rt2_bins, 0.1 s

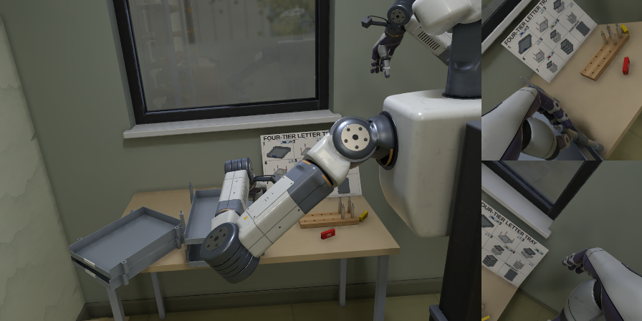R 608 -47 553, 0 0 -100, 100 0 0, 96, tips 15 -12 123, 21 106 124, 4 106 125, -13 107 122, -28 104 102. L 390 411 172, 5 -1 -100, -93 36 -6, 4, tips 14 -36 124, 24 -55 125, 6 -57 125, -10 -43 56, -22 -41 51. Base. Camera -668 455 761, 93 0 -36, -3 -100 -8

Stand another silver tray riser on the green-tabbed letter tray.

0 128 128 128 128 128 128 0 128 128 128 128 128 128 128 128 128 128 128 128 128 128 128 128 128 128 128 128 128 255 129 131 130 128 128 128 128 125 130 128 128 128 128 128 128 128 128 128
